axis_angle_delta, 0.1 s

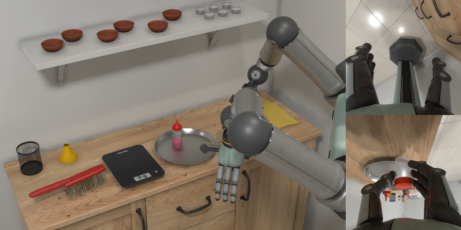R 495 -308 891, 37 32 -87, -66 75 0, 28, tips 0 -24 145, 23 18 146, 0 21 147, -23 18 146. L 414 70 940, 0 0 -100, 0 -100 0, 126, tips 0 76 145, 23 -74 147, 0 -74 147, -23 -74 147. Camera 208 1291 1929, 26 -82 -52, -96 -29 -2

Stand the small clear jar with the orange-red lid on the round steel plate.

right position: 5.1 1.5 0.4; rotation: 0.00 0.03 1.00 2.0; gripper: 1.4; thumb: 0.0 0.2 0.0; index: 0.0 0.0 0.0; middle: 0.0 -0.3 -0.1; ring: 0.0 0.0 0.0
left position: 0.1 0.1 -0.1
